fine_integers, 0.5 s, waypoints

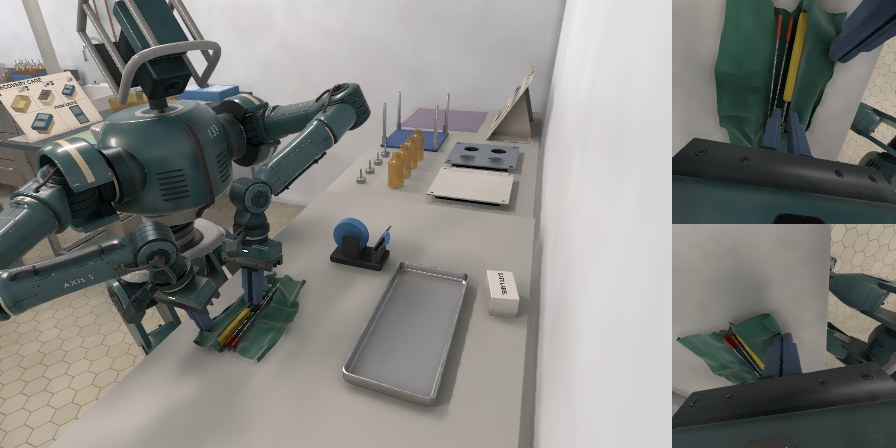R 325 -173 904, -7 27 -96, -97 -26 0, 2. L 345 -68 906, 5 -19 -98, -96 -26 0, 10. Base. Camera 933 -485 1440, -57 67 -48, 77 63 -5
32510,-17307,90388,-23448,17928,3264,155,34516,-6765,90648,23922,-18258,2433,982,0,0,0

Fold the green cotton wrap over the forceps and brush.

32541,-17314,90355,-23460,17933,3268,271,34542,-6751,89641,23883,-18219,2524,989,0,0,-1
